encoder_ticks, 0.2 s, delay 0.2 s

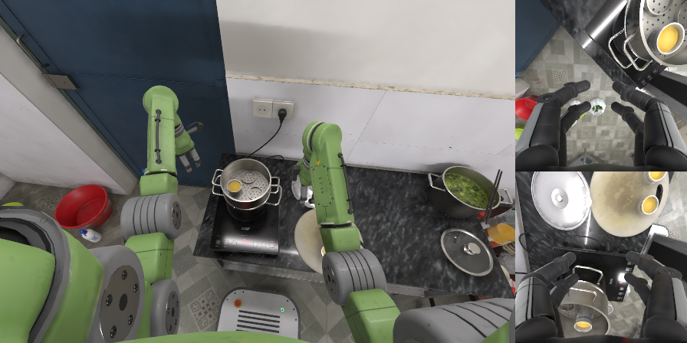R joints -13 -16 72 57 120 149 -60, 480 -100 1037, 0 1 -100, -98 -22 0, 73, tips 19 -44 147, 18 44 147, -18 45 147, -18 -45 147. L joints 15 -2 79 30 59 -143 88, 522 307 1062, -5 -6 -100, -69 -72 8, 31, tips 18 24 147, 18 -24 147, -18 -23 146, -18 24 147. Torso joints 842. Base. Camera 105 10 1677, 55 7 -83, 12 -99 0
1896,1868,2864,2700,3414,3739,1368,73,19,-44,147,18,44,147,-18,45,147,-18,-45,147,2222,2025,2951,2386,2721,419,3049,31,18,24,147,18,-24,147,-18,-23,146,-18,24,147,842,0,0,2048

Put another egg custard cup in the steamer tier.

2036,1745,2845,2813,3452,3680,1351,73,19,-44,147,18,44,147,-18,45,147,-18,-44,147,2222,2028,2944,2398,2733,402,3063,31,18,23,147,18,-24,147,-18,-24,147,-18,25,146,839,0,0,2048
